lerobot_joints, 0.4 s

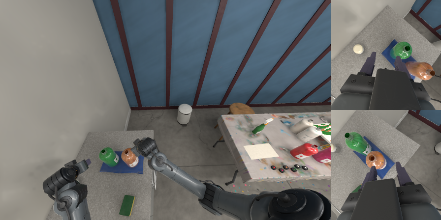R joints 11 0 -26 106 19 -81 -7, 558 -73 421, 56 14 -82, 24 -97 0, 56. L joints 18 -3 -3 96 13 -79 -12, 635 217 429, 58 -3 -82, -5 -100 0, 56. Torso joints 786. Base. Head -36 48. Camera 224 -46 1078, 54 -39 -74, -59 -81 0
{"right_j1.pos": 11.2, "right_j2.pos": -0.3, "right_j3.pos": -25.6, "right_j4.pos": 105.7, "right_j5.pos": 18.6, "right_j6.pos": -81.4, "right_j7.pos": -6.5, "right_grip.pos": 59, "left_j1.pos": 18.3, "left_j2.pos": -3.1, "left_j3.pos": -3.3, "left_j4.pos": 96.5, "left_j5.pos": 12.7, "left_j6.pos": -79.5, "left_j7.pos": -12.4, "left_grip.pos": 59, "t1.pos": 786.3, "forward.pos": 0.0, "left.pos": 0.0, "turn_left.pos": 0.0, "pan.pos": -36.0, "tilt.pos": 48.1}

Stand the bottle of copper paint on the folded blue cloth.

{"right_j1.pos": 7.6, "right_j2.pos": -3.1, "right_j3.pos": -18.9, "right_j4.pos": 110.1, "right_j5.pos": 14.2, "right_j6.pos": -83.2, "right_j7.pos": -12.2, "right_grip.pos": 59, "left_j1.pos": 18.2, "left_j2.pos": -3.0, "left_j3.pos": -3.4, "left_j4.pos": 96.5, "left_j5.pos": 12.8, "left_j6.pos": -79.5, "left_j7.pos": -12.4, "left_grip.pos": 59, "t1.pos": 786.3, "forward.pos": -0.1, "left.pos": -0.2, "turn_left.pos": 0.0, "pan.pos": -36.0, "tilt.pos": 48.1}
